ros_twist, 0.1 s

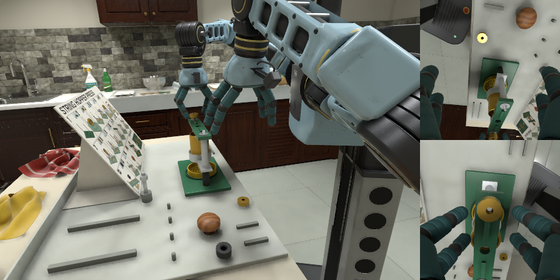R 416 34 205, 0 0 -100, -88 -48 0, 48, tips 18 -32 131, 19 32 131, -19 32 131, -19 -32 131. L 261 259 242, 14 -21 -97, 85 53 1, 112, tips 18 66 131, 19 -66 131, -19 -67 131, -19 66 131. Base. Camera 229 754 377, 19 -92 -34, -98 -18 -4

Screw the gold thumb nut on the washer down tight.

right_twist: {linear: {x: -0.019, y: -0.024, z: -0.002}, angular: {x: 0.00, y: 0.00, z: 1.50}}
right_gripper: {position: 0.048}
right_thumb: {thumb_x: 0.000, thumb_y: 0.000, thumb_z: 0.000}
right_index: {index_x: 0.000, index_y: 0.000, index_z: 0.000}
right_middle: {middle_x: 0.000, middle_y: 0.000, middle_z: 0.000}
right_ring: {ring_x: 0.000, ring_y: 0.000, ring_z: 0.000}
left_twist: {linear: {x: 0.000, y: 0.000, z: 0.000}, angular: {x: 0.00, y: 0.00, z: 0.00}}
left_gripper: {position: 0.112}
left_thumb: {thumb_x: 0.000, thumb_y: 0.000, thumb_z: 0.000}
left_index: {index_x: 0.000, index_y: 0.000, index_z: 0.000}
left_middle: {middle_x: 0.000, middle_y: 0.000, middle_z: 0.000}
left_ring: {ring_x: 0.000, ring_y: 0.000, ring_z: 0.000}
cmd_vel: {linear: {x: 0.000, y: 0.000}, angular: {z: 0.00}}
